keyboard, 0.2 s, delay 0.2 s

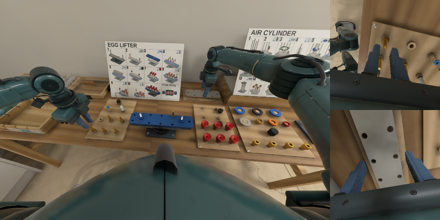R 232 414 518, 0 100 0, -10 0 -100, 72. L -327 385 264, 0 100 0, 9 0 100, 20. Base. Head 0 49. Camera 456, 0 75 66, 100 0 0

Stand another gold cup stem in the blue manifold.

L> f17
